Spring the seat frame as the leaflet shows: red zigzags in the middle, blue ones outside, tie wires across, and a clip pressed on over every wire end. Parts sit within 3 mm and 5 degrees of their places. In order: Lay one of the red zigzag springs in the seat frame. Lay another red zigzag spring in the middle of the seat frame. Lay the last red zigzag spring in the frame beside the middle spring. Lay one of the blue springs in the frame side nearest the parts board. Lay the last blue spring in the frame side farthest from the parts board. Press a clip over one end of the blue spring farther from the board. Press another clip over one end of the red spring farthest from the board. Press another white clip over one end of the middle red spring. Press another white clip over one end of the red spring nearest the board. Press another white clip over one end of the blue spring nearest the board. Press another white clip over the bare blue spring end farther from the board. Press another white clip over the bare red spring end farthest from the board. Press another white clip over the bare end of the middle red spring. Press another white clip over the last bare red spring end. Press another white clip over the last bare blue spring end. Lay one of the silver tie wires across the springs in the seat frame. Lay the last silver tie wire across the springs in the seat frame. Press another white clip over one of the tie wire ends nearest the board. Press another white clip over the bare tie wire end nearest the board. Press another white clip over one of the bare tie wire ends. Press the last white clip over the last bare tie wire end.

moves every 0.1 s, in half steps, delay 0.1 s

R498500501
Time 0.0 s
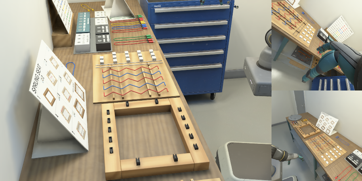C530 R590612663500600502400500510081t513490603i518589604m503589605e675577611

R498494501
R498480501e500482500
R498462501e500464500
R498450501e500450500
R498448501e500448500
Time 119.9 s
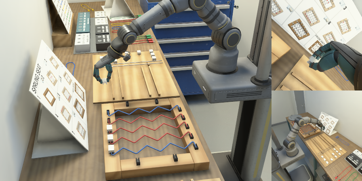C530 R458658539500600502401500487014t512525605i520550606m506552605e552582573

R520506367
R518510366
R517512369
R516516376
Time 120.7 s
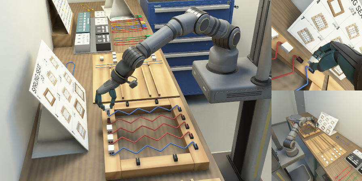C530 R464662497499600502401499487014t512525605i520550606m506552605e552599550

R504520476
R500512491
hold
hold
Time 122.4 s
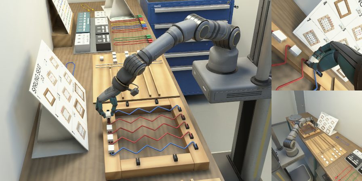C530 R465666493499600502401499488014t512525605i520550606m506552605e551605547

R501510502498512501500
R501510502498510501500
R501510502
R501510502
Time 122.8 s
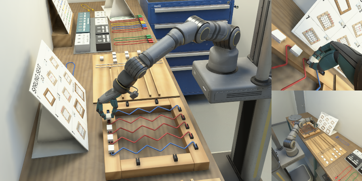C530 R465668493498600501400498495014t512525605i520550606m506552605e552606546

R501510502
R499510503
R499510503
R499510503
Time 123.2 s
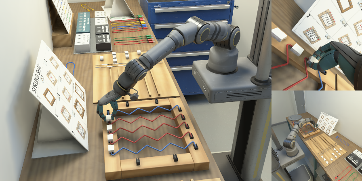C530 R466670493498600501400498495014t513525605i520550606m506552605e552607545

R499508503
R501508502
hold
hold
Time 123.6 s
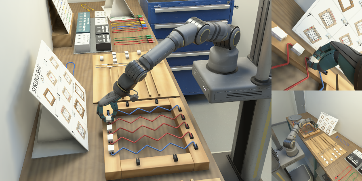C530 R465671493498600501400498495013t513525605i520550606m506552605e552607545

R501506502
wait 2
R501500502t502511497i499494498m500496498
R500492504t501500500i500499500m500499500
R500482513t500499500i500501500m500501500
R496472529t500498500i500501500m500501500
R493466553t499498500i499502500m500502500
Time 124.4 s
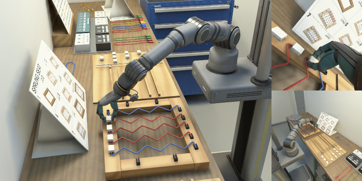C530 R465670493498600501400498495016t513523605i521552606m506553605e552606545

R489468577t500497500i499502500m500502500
R486474601t500493500i500510500m500508500
R485478617t500495500i500508499
R484482629t500497500
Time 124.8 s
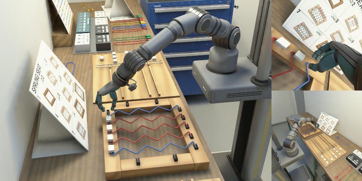C530 R464665504498600501400498495023t513520605i520555606m506556605e553597551

R484486633499498498500
R483490636
R481492637502496499500
R480492635
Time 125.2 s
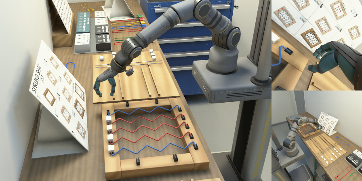C530 R461663527498600501400498494031t513517605i520561605m506561605e553587562

R481494632
R480496633501498497500
R482496634
R480498635499496498500
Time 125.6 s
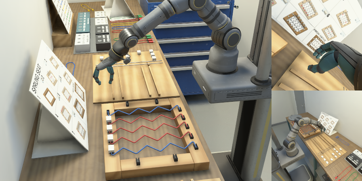C530 R457662550499600501400499493032t513517605i520561605m506561605e552582574

R480498635
R480500635500496500500
R481502632
R481502632
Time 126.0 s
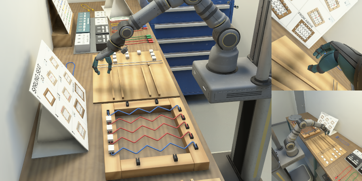C530 R454662573499600501400499491032t513517605i520561605m506561605e550581588

R481504632500498500500
R480504635
R480508635500498500500
R480508635500498500500
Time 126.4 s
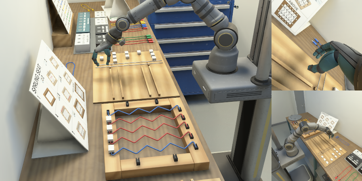C530 R451662596499600502401500489032t513517605i520561605m506561605e549584601

R481510632500498500500
R480512631500498500500
R481516628500498500500
R482522621
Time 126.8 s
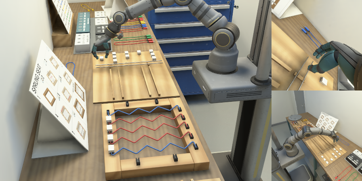C530 R447664619500600502401500488032t513517605i520561605m506561605e546591613

R486526610
R488528589
R491530567
R495528543
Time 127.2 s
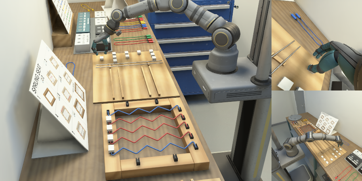C530 R444668638500600501401500487032t513517605i520561605m506561605e543603622

R497522521
R499512507
hold
R500502500
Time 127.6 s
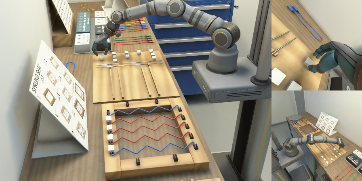C530 R444672644500600501401500487032t513517605i520561605m506561605e542609624

hold
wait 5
R501498497
hold
hold
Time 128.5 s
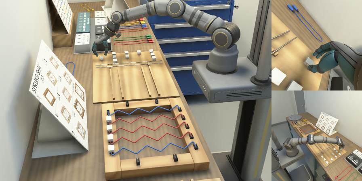C530 R444673644500600502401500487032t513517605i520561605m506561605e542609624

R500500500
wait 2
R500504500
R500508500500498500500
R500514500
R500518500
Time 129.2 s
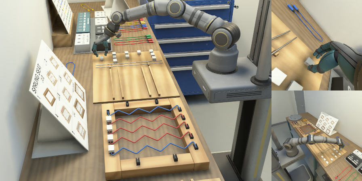C530 R444673643500600502401500487032t513517605i520561605m506561605e542609624

R502520499
R502518499
R502514499
R500508500
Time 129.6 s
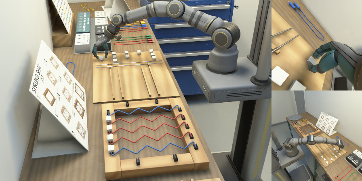C530 R444676643499600502401500487032t513517605i520561605m506561605e542610624

R500504500
hold
hold
hold
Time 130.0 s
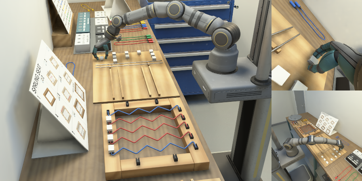C530 R444678643500600502401500487032t513517605i520561605m506561605e541611624

hold
Rt500507500i500495500m500495500
hold
Rt500507500m500495500
Rt500506500i500495500m500495500
Rt500506500i500495500m500495500
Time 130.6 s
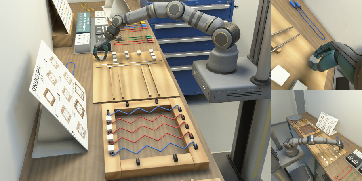C530 R444678643500600502401500487020t513524605i520556605m506556605e541611624

Rt500506500i500495500m500495500
Rt500504498i500499499m499498499
Rt501512496i499496499m499496498
Rt502518493i499493497m499493496
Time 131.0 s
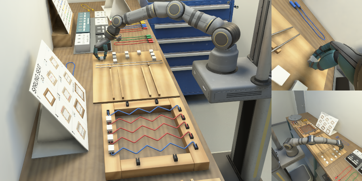C530 R444678643500600502401500487015t513526605i520554605m505554605e541611624

Rt502520493i499491497m500491496
Ri499490497
hold
R500496500
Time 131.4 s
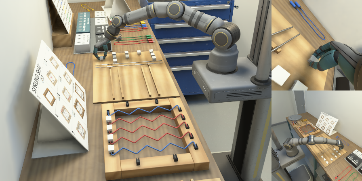C530 R444678643500600502401500487014t513527604i520554605m506554605e541611624

R500490500
R501478497
R501464493
R503452479
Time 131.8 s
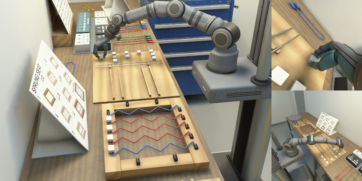C530 R444676643500600502401500487014t513527604i520553605m506554605e542610624

R505444457
R510446430
R513450406e524428468
R516458389
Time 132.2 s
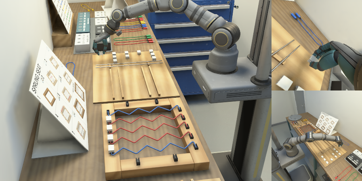C530 R445667635499600502401500487014t513527604i520553605m506554605e544602621

R517466377
R518474370
R519480368
R520484367
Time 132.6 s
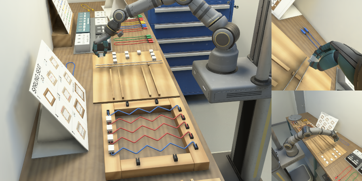C530 R448661614499600502401500487014t513527604i520553605m506554605e547590613

R520486365
R520488365
R518490366
R518492366
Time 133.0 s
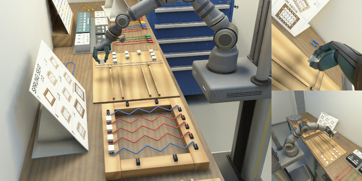C530 R451659590499600502401500487014t513527604i520553605m506554605e550583601

R518494366
R520496365
R520498367
R522500366
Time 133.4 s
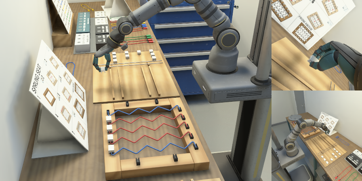C530 R455658567499600502401500487014t513527604i520553605m506554605e551580588

R520500367
R520504367
R519506368501500502500
R519510368
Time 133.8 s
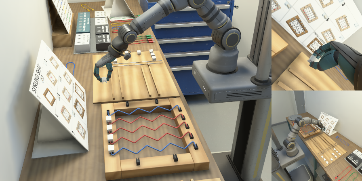C530 R458658544500600502401500487014t513527604i520553605m506554605e552581576

R519512368
R520514374
R518516384
R515520401
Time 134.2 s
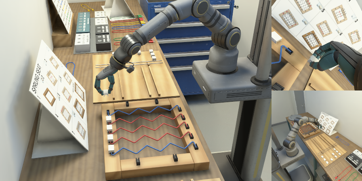C530 R462661521499600502401499487014t513527604i520553605m506554605e552587563

R512524422500500500500
R508524445
R504520469
R500514487
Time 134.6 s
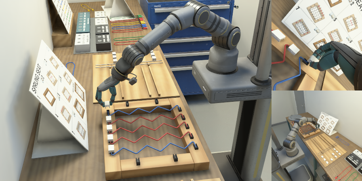C530 R464665507499600503401500487014t513527604i520553605m506554605e552593555

hold
hold
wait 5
R500500504
hold
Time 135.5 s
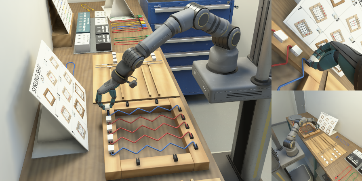C530 R464666506499600502401499487014t513527604i520553605m506554605e551595554

hold
R499498503
hold
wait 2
R503504501498502501500
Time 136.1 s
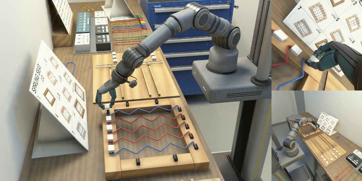C530 R464666506499600502401499487014t513527604i520553605m506554605e551595554

R504508500
R504512500498502501500
R503512501498502501500
R501512502498502501500
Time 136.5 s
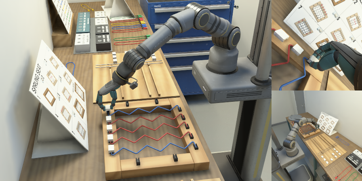C530 R464668506499600502401499488014t513527604i520553605m506554605e552595554

R499510503t503518494i498490497
R499510503
R499510503
R501510502
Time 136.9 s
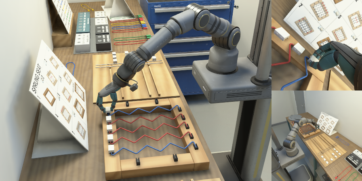C530 R464670506498600501401498489014t513527605i520553605m506554605e552596553

R501510502
R501508502
R501508502
hold
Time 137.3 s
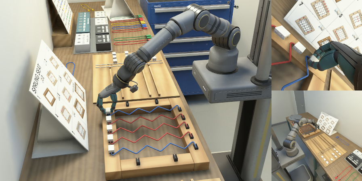C530 R464671506498600501401498489014t513527605i520553605m506553605e552596553

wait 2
R500498500t501511496i499494498m499495498
R501490502t500502500i500499500m500499500
R501480511t500499500i500501500m500501500
R500472527t500499500i500501500m500501500
